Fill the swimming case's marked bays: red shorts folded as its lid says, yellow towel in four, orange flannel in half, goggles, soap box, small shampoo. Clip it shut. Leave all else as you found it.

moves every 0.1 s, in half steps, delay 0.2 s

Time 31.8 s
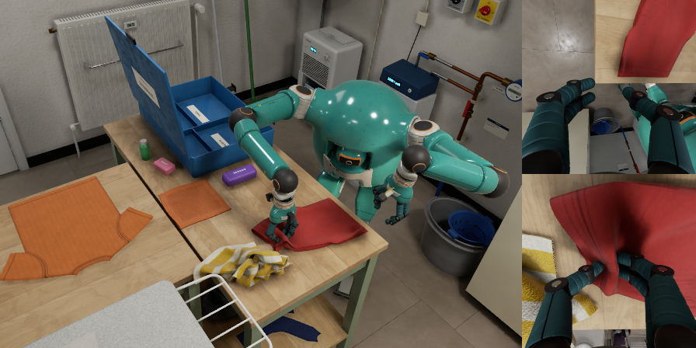C540 R530777505500600500581500559011t500487643i512515645m488515645e496713572 L605741501489598515442482579039t500528646i512472647m488472647e678714507

Rt500512495i500489496m500489496
R500510500t500519490i500484493m500484493
Rt500519490i500484493m500484493
R498510500i500484494
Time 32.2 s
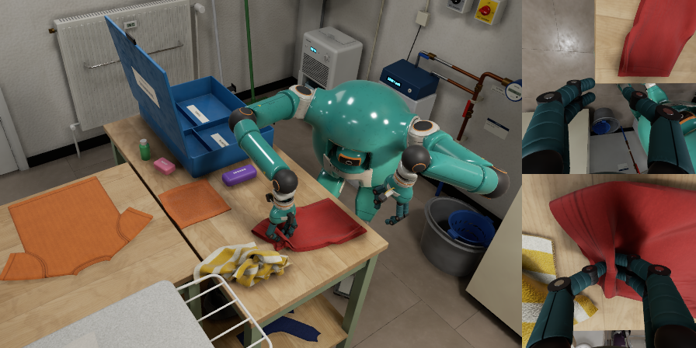C540 R530777505500600500581500559004t500490642i512512644m488511644e496713572 L605741501489598515442482579039t500528646i512472647m488472647e678714507

Rt500517491i500485494m500485494
R498510500t500521488i500482492m500481492
Rt500523487i500481491m500480491
Ri500480491
Rm500480491
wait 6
R500496500
R498488502
R500480502
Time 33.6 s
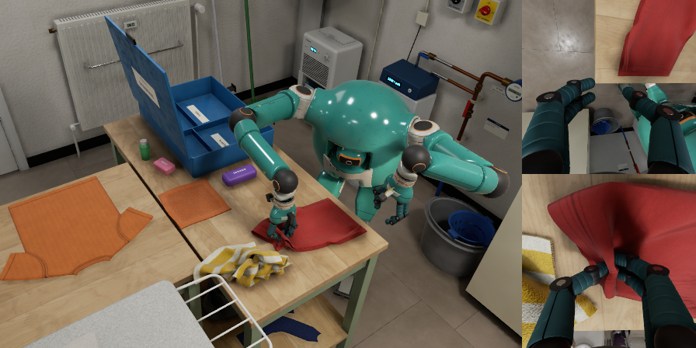C540 R530777505501600500581499559002t500492641i512511644m488511644e496713572 L605741501489598515442482579039t500528646i512472647m488472647e678714507

R501474504t500523486m500480490
R501470504
R503470504
R509462504499500504500i500480490
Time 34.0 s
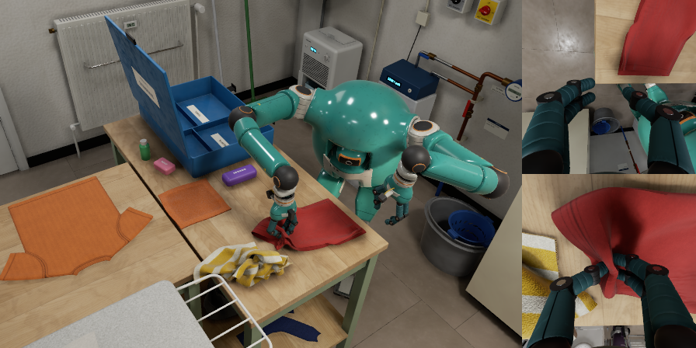C540 R530771506500600500581500559001t500492642i512511644m488510644e496711573 L605741500489598515442482579039t500528646i512472647m488472647e678714507

R516452507497500507500
R520446511495500507500e509462506
R519448513493502507500
R518450511494500509500
